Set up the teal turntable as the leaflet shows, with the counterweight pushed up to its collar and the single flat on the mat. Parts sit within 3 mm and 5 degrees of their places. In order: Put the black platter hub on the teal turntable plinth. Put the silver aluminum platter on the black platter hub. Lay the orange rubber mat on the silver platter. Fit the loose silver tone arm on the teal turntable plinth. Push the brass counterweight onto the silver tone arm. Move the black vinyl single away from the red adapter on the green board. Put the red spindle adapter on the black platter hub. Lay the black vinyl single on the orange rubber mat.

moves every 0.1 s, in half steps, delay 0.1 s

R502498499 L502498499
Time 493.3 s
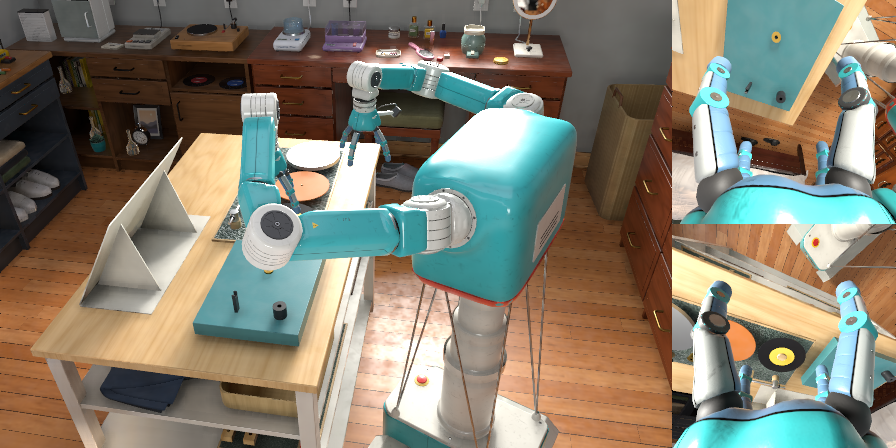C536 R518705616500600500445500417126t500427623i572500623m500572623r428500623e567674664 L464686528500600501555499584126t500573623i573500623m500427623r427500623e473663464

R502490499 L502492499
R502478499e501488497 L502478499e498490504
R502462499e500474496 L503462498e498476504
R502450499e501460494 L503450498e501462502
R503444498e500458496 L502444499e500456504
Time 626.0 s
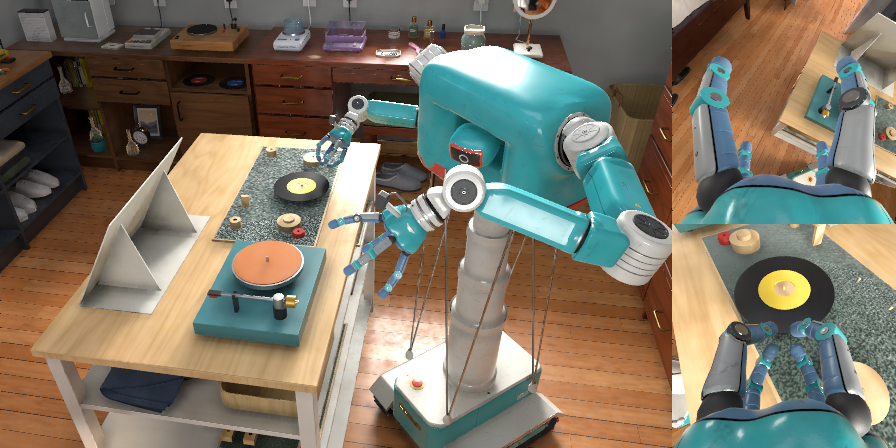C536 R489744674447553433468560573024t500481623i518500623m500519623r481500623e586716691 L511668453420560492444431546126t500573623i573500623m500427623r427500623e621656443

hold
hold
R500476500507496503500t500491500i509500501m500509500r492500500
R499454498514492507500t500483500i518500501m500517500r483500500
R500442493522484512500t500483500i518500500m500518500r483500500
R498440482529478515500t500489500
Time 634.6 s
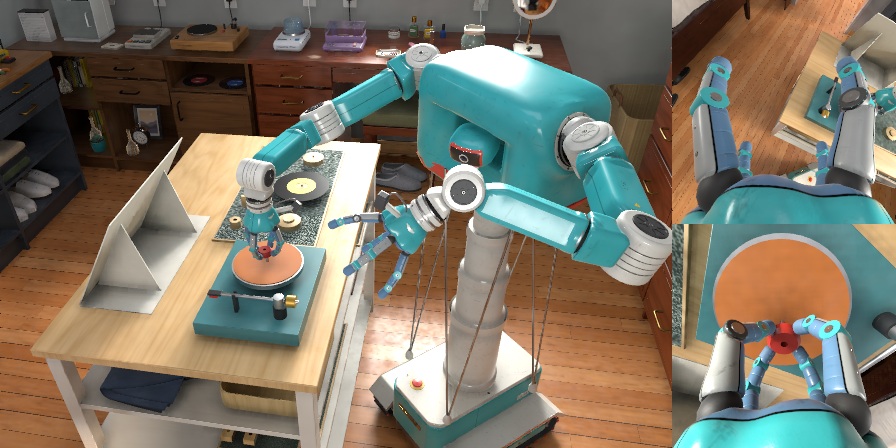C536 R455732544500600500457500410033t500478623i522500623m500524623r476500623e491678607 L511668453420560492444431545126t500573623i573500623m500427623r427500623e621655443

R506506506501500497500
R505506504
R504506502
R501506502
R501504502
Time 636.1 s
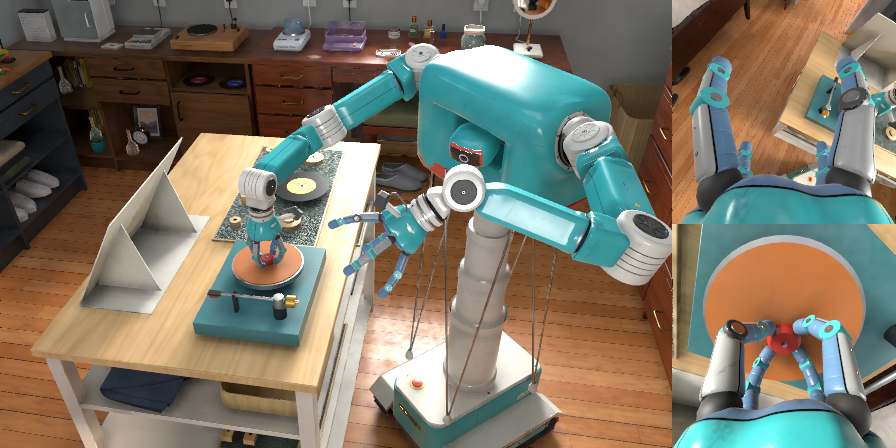C536 R456739544501600500457501410033t500478623i522500623m500524623r476500623e492681606 L511668453420560492444431546126t500573623i573500623m500427623r427500623e621655443

hold
hold
hold
hold
hold
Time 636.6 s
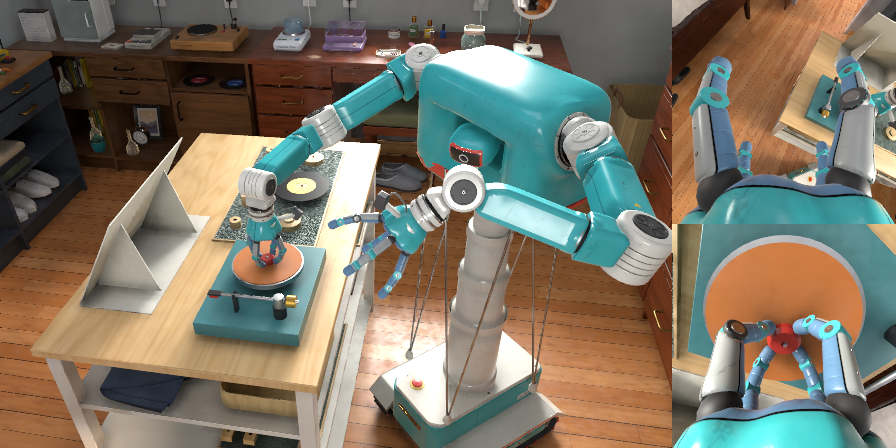C536 R456738544502600500457501410033t500478623i522500623m500524623r476500623e492681606 L511668453420560492444431545126t500573623i573500623m500427623r427500623e621656443

hold
hold
hold
hold
Rt500506498i493501497m500490496r509501497
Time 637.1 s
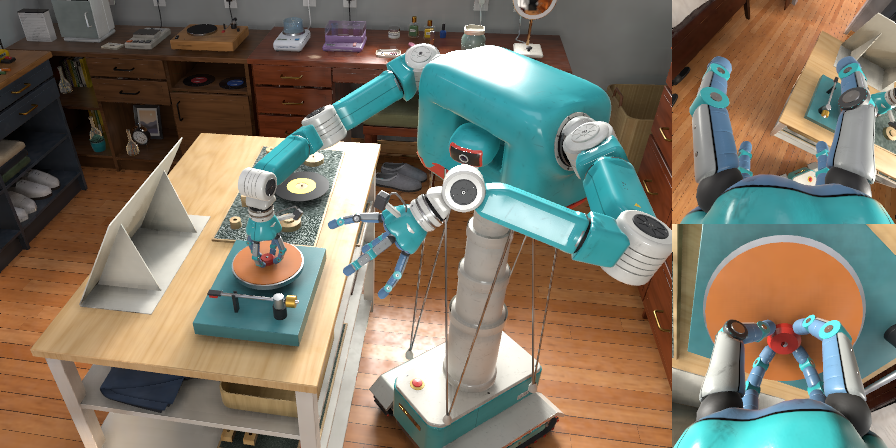C536 R456738544502600500457501410033t500478623i522500623m500524623r476500623e492681606 L511668453420560492444431545126t500573623i573500623m500427623r427500623e621655443

R503498501t500503499i497500499m500495499r504500499
Rt500499500i501500500m500501500r499500500
Rt500498500i502500500m500502500r498500500
Rt500497500i503500500m500503500r497500500
R501498502t500496500i504500500m500504500r496500500
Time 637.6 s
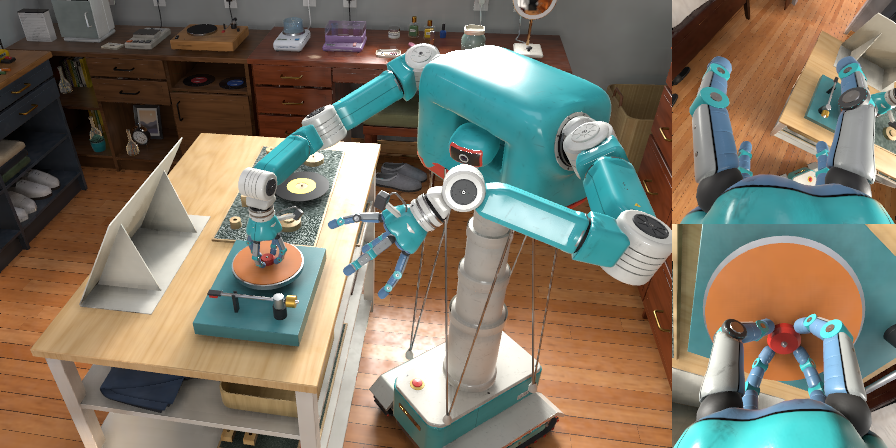C536 R456739544501600500457501410038t500475623i525500623m500526623r474500623e492681606 L511668453420560492444431545126t500573623i573500623m500427623r427500623e621655443

Rt500492500i508500500m500509500r491500500
Rt500493500m500510500r490500500
Rt500495500m500509500r490500500
Rm500507500r493500500
Rt500499500r495500500
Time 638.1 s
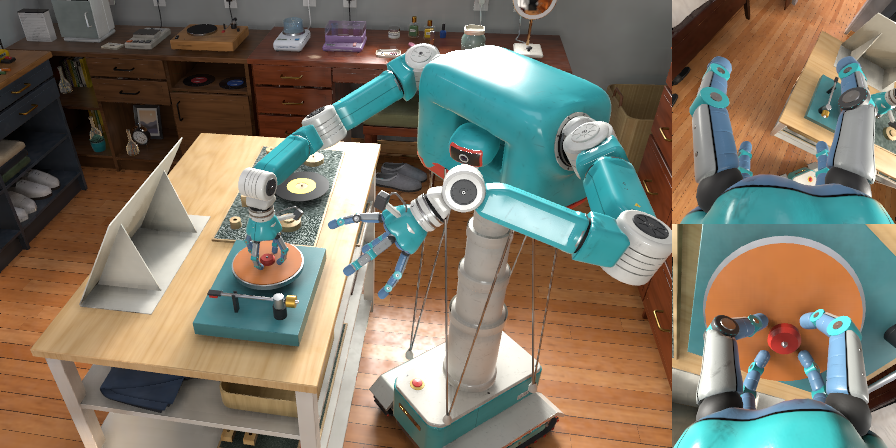C536 R456739544501600500457501410055t500468623i532500623m500536623r464500623e492681606 L511668453420560492444431546126t500573623i573500623m500427623r427500623e621656443

R501488502t500499500i501500500m500503500
R501474502m500501500
R500474500m500497500r503500500
Rm500496500r504500500
Rm500496500r504500500
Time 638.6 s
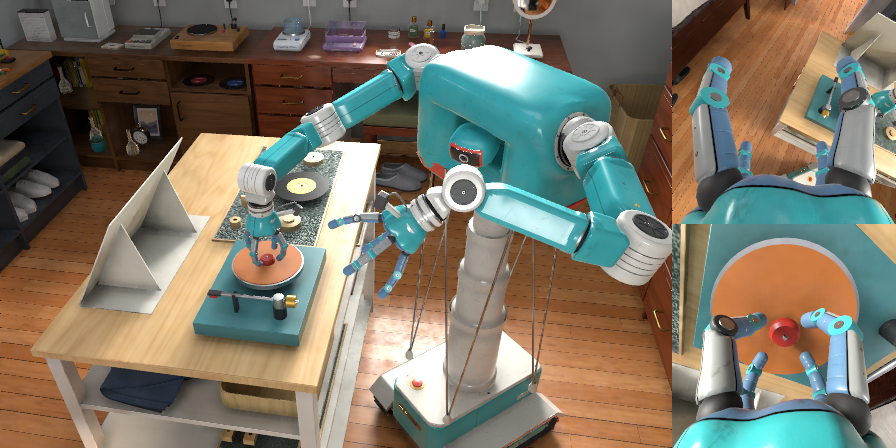C536 R456735544501600500457501410056t500467623i533500623m500536623r464500623e491680607 L511668453420560492444431545126t500573623i573500623m500427623r427500623e621655443

hold
hold
R504476502498506501500t500502500i499500500m500499500
R504454507497512502500t500510500i491500500m500491500r509500500
R505436516494520506500t500512500i489500500m500489500r511500500
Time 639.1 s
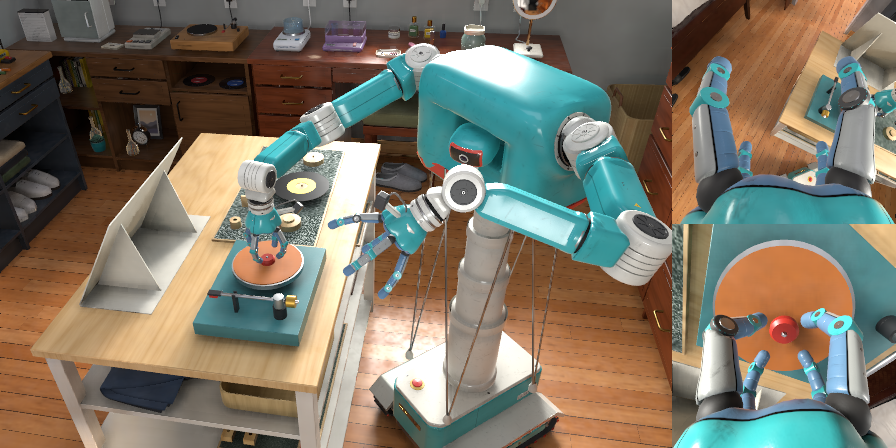C536 R456729545500600498451499413044t500472623i529500623m500530623r470500623e490679609 L511668453420560492444431545126t500573623i573500623m500427623r427500623e621655443

R509432528490530507500t500512500i489500500m500488500r511500500
R515450557485542507500t500505500i495500500m500495500r510500500
R525478586483550506500t500503500i495500500m500495500r504500500
R532494608478554507500i498500500m500498500r502500500
R535500616476556506500t500505498i494500498m500494498r504500498
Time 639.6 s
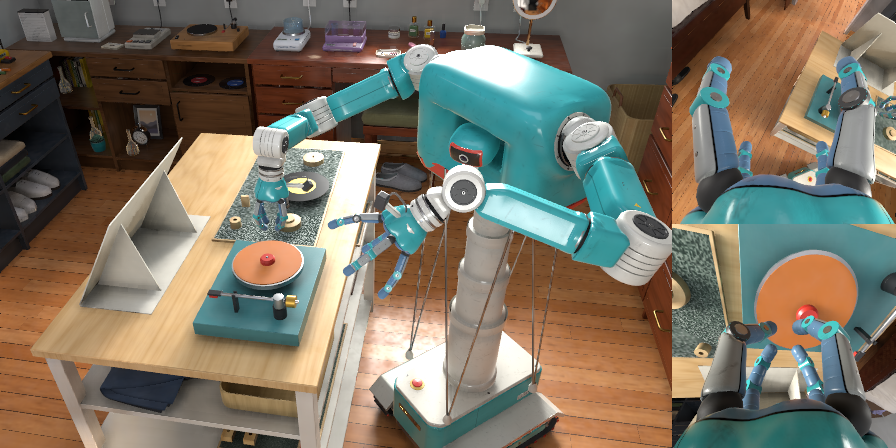C536 R460721562490599486423484438027t500481623i520500623m500521623r479500623e487687636 L511668453420560492444431546126t500573623i573500623m500427623r427500623e621655443

R536502618476558504500t500501500i498500500m500498500r502500500
R533504617474558500500t500502499i496500499m500496499r504500499
R535506616471556500500t500505498i493500497m500493497r507500497
R535508616470556498500t500498501i501500501m500500501r500500501
R535506616469554496500t500497501
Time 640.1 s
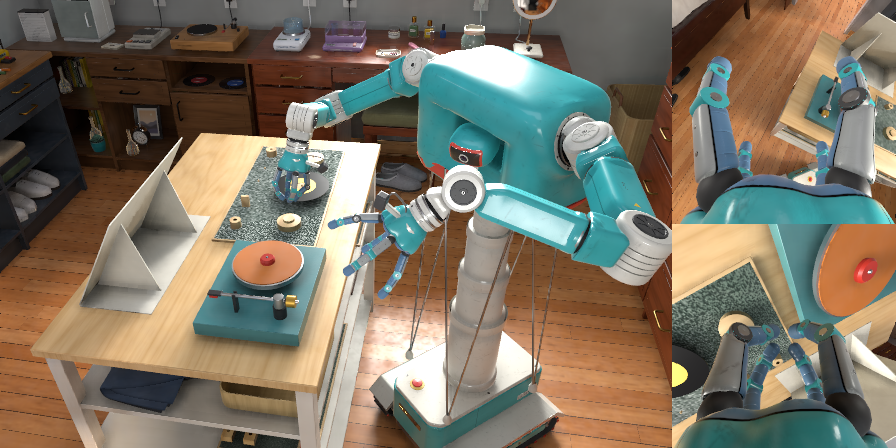C536 R469723594477592470404474493016t500485622i514500621m500515621r485500621e502698675 L511668453420560492444431546126t500573623i573500623m500427623r427500623e621656443

R533506617468552495500
R533506617466552491500
R533504617463552491500m500501500r499500500
R533504617462550489500
R535504616464548488500
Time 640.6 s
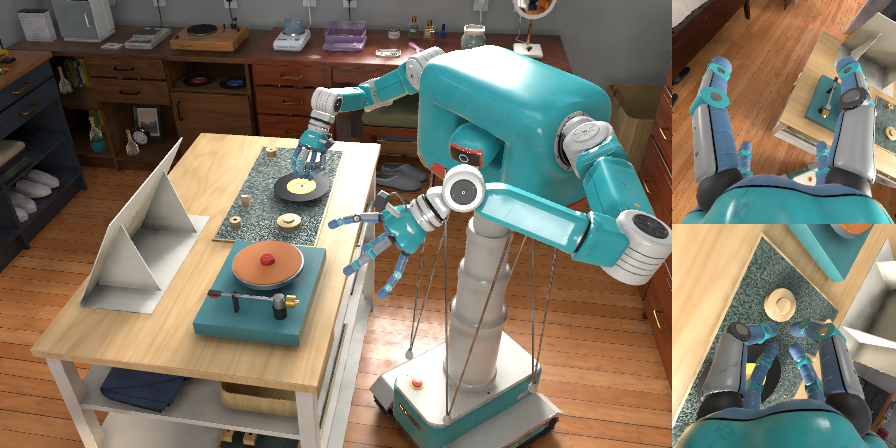C536 R477724625465582454412489546024t500481623i518500623m500518623r482500623e539700704 L511668453420560492444431546126t500573623i573500623m500427623r427500623e621656443

R535506616462546486500
R536508618460546486500e662510504
R535508620458544482500e647506491
R533506621456542481500
R527506619456540481500
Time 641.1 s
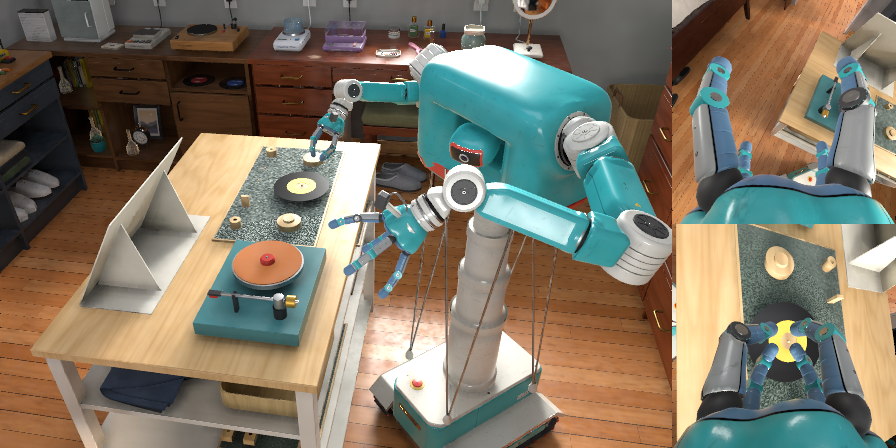C536 R486726657455567441440526576024t500481623i518500623m500519623r482500623e579702706 L511668453420560492444431546126t500573623i573500623m500427623r427500623e621656443

R522512612456536481500
R513536580460530483500
R505562544469522485500
R495568515479514490500
R493562500490508495500
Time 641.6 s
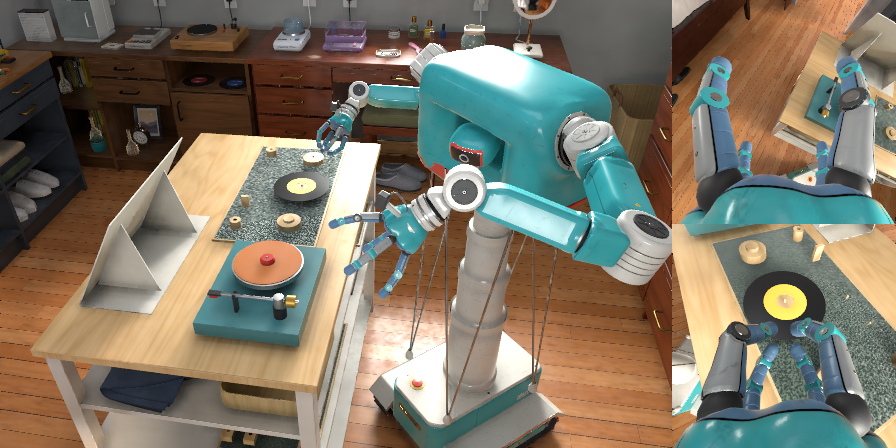C536 R489738675448554434466558574024t500481623i518500623m500519623r482500623e588706700 L511668453420560492444431546126t500573623i573500623m500427623r427500623e621656443

R494544494495504496500
R496528493496502498500
R498514497
hold
hold
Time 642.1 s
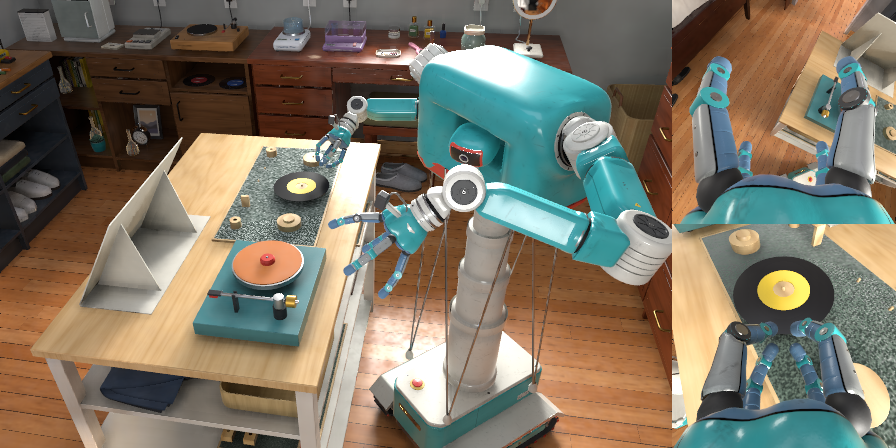C536 R488746674447553433468561573024t500481623i518500623m500519623r482500623e587710697 L511668453420560492444431546126t500573623i573500623m500427623r427500623e621656443

R502496499
hold
hold
hold
hold
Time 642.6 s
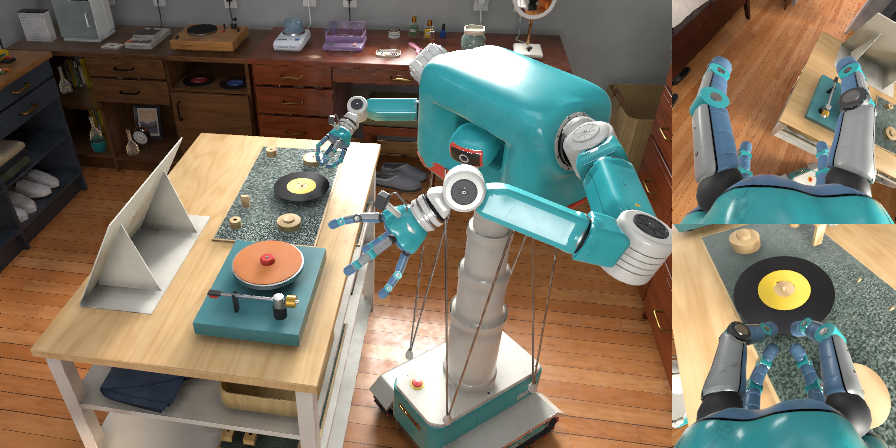C536 R488745674448553433468560573024t500481623i518500623m500519623r482500623e587710697 L511668453420560492444431546126t500573623i573500623m500427623r427500623e621656443

hold
hold
hold
hold
hold
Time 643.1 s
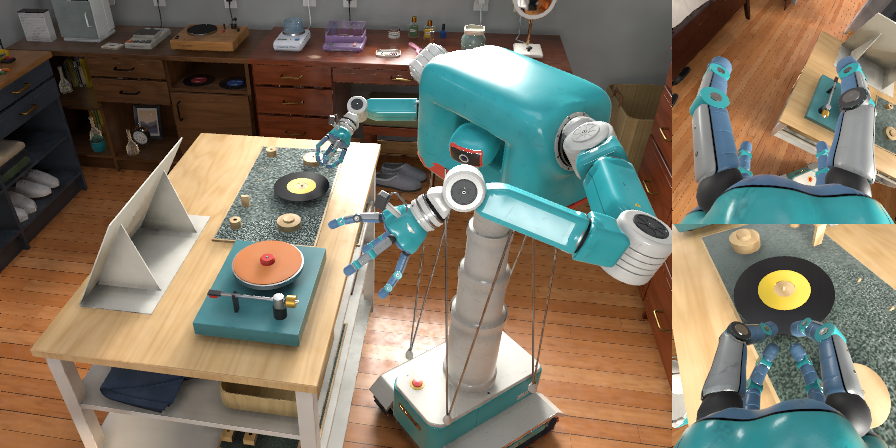C536 R488745674448553433468560573024t500481623i518500623m500519623r482500623e587710697 L511668453420560492444431546126t500573623i573500623m500427623r427500623e621656443

hold
hold
hold
hold
hold
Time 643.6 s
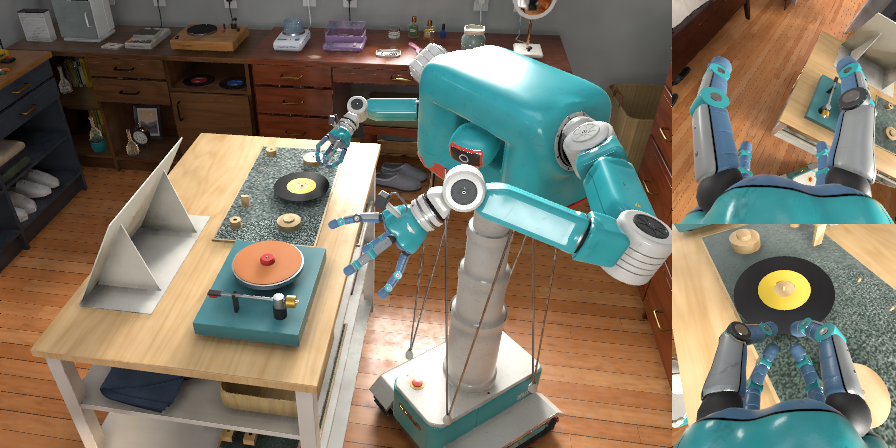C536 R488745674448553433468560573024t500481623i518500623m500519623r482500623e587710697 L511668453420560492444431546126t500573623i573500623m500427623r427500623e621656443

hold
hold
hold
hold
hold
